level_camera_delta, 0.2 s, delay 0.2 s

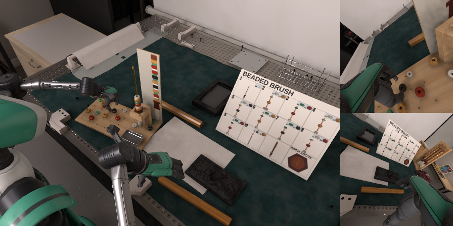R -38 673 389, 0 100 0, 90 0 44, 96, tips 15 -12 123, 21 106 124, 4 106 125, -13 107 122, -28 104 102. L -278 848 868, 0 100 0, -44 0 -90, 22, tips 15 -21 124, 15 -72 125, 6 -44 74, -10 -40 66, -21 -39 59. Base. Camera 1706, 0 72 70, 100 1 0

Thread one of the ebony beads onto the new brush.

R500500500 L498518499500500500501t500500500i500500500m499500501r500500500l500500501 B500500500
